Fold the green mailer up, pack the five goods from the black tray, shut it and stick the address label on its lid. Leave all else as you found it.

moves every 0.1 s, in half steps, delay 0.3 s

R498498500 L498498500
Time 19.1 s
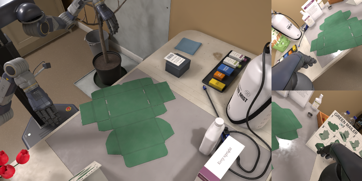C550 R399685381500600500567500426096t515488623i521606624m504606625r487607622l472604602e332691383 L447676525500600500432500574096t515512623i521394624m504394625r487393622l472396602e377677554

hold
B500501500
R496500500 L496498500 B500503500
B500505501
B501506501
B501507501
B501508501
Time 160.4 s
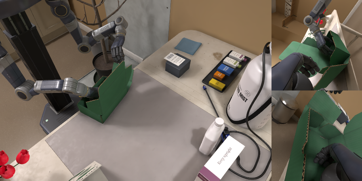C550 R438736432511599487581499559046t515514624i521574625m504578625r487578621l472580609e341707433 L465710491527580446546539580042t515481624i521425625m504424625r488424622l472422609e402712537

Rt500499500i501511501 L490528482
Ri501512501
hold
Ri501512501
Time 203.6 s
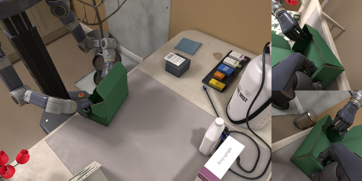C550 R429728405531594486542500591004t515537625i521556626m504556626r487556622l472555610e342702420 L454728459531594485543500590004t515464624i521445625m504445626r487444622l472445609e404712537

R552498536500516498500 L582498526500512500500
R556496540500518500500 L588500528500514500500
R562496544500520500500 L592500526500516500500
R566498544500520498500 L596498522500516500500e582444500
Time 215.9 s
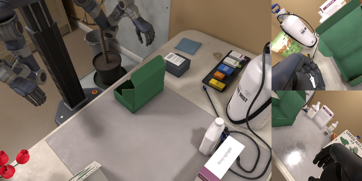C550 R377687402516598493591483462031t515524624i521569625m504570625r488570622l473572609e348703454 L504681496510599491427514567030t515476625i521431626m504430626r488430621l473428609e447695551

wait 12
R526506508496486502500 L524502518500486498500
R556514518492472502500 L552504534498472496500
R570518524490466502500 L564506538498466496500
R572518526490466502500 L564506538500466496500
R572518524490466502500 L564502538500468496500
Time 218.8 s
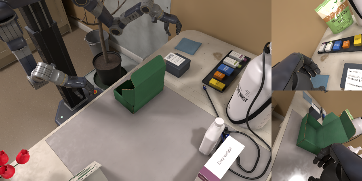C550 R430700418518597483590491543031t515524624i521569625m504570625r488570622l473572609e354702447 L548684520522598500402522498030t515476625i521431626m504430626r488430621l473428609e458689551

R584536538490480498500
R586536540490480498500
R582536540490480500500
R556546526494486498500 L496498500500498500500
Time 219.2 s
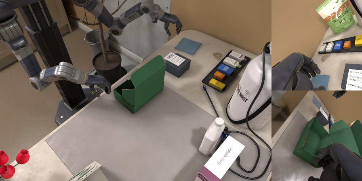C550 R449707425520596479581495558031t515524624i521569625m504570625r488570622l473572609e361700443 L548684520523597500403523498030t515476625i521431626m504430626r488430621l473428609e458689551

R526556510498494498500
R508560502500498498500
R502556500
R498534500
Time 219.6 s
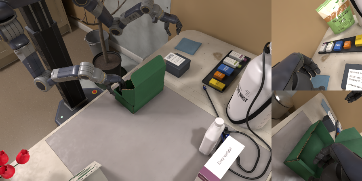C550 R466716433523594475573500569031t515524624i521569625m504570625r488570622l473572609e369697440 L548684520523597501403523498030t515476625i521431626m504430626r488430621l473428609e458689551

R498510500
hold
hold
hold
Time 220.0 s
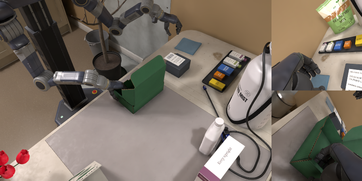C550 R468727433524594476572500570031t515524624i521569625m504570625r488570622l473572609e367698442 L548684520523597501403523497030t515476625i521431626m504430626r488430621l473428609e458689551

hold
hold
R496498498 L498496498
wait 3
Rt500505500i500495500m500495500r500495500l500495500
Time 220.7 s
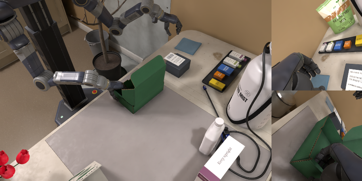C550 R468727433524594476572500569031t515524624i521569625m504570625r488570622l473572609e367698442 L548684520523597501403523497030t515476625i521431626m504430626r488430621l473428609e458689551

hold
Rt500505500i500495500m500494500r500495500l500495500
Rt500505500i500495500m500494500r500495500l500495500
Rt500504500i500495500m500494500r500495500l500495500
Rt500504500i500495500m500494500r500495500l500495500
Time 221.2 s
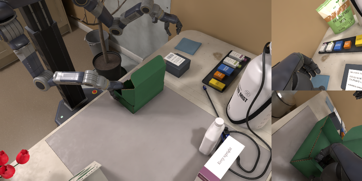C550 R468727433524594476572500569022t515528625i521565625m504566626r488566622l473568609e367698442 L548684520523597501403523497030t515476625i521431626m504430626r488430621l473428609e458689551

Rt500505500i500494500m500494500r500494500l500495500
Rt500505500i500494500m500494500r500495500l500495500
Rt500505500i500494500m500494500r500494500l500495500
Rt500500499m500499499r500494500l500495500
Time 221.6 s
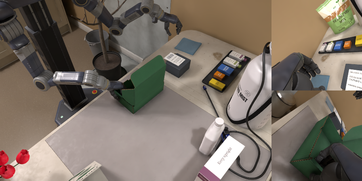C550 R468727433524594476572500569012t515532625i521560626m504559626r488560622l472562609e367698442 L548684520523597501403523497030t515476625i521431626m504430626r488430621l473428609e458689551

Rt501510497i499496498m501497498r500493500l500493500
Rt502519493i499493496m501496497r500497499
Rt503526490i499491495m501494497r500496498
Rt502524491r501495498
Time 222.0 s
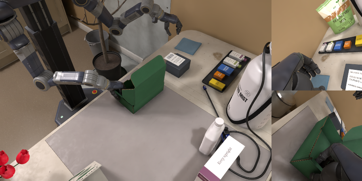C550 R468727433524594476572500569008t515532625i522555626m503555626r488554622l472556609e367698442 L548684520523597501403523497030t515476625i521431626m504430626r488430621l473428609e458689551

R490498494t501521492i499488496r501496498
R476498480i499487495
R462498468500498500500
R454498460r500497499 L496498500
